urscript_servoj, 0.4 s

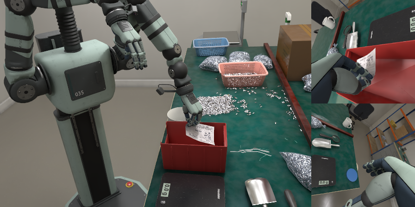R joints 170 -8 65 85 62 -45 5, 400 75 1202, 0 0 -100, 100 0 0, 81, tips 13 -10 103, 18 89 104, 3 90 105, -11 90 102. L joints 153 -8 -20 132 -18 4 -3, 423 259 908, -18 -1 -98, -98 -8 18, 0, tips 10 -38 102, 18 -43 105, 3 -46 105, -11 -40 102. Torso joints 671. Camera 1104 -302 1487, -74 46 -48, 56 82 -8
servoj([2.9632, -0.1425, 1.1283, 1.4775, 1.0754, -0.7847, 0.0804]) # right
rq_move(0) # right
set_thumb([0.013, -0.010, 0.103]) # right
set_index([0.018, 0.089, 0.104]) # right
set_middle([0.003, 0.090, 0.105]) # right
set_ring([-0.011, 0.090, 0.102]) # right
servoj([2.6633, -0.1314, -0.3488, 2.3121, -0.3203, 0.0748, -0.0569]) # left
rq_move(255) # left
set_thumb([0.010, -0.038, 0.102]) # left
set_index([0.018, -0.043, 0.105]) # left
set_middle([0.003, -0.046, 0.105]) # left
set_ring([-0.011, -0.040, 0.102]) # left
set_torso([0.671])

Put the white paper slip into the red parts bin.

servoj([2.9634, -0.1412, 1.1296, 1.4800, 1.0756, -0.7836, 0.0818]) # right
servoj([2.4635, -0.0440, -0.2812, 2.2835, -0.2496, 0.2649, -0.0791]) # left
set_thumb([0.015, -0.049, 0.097]) # left
set_index([0.017, -0.033, 0.101]) # left
set_middle([0.004, -0.042, 0.103]) # left
set_ring([-0.011, -0.039, 0.102]) # left
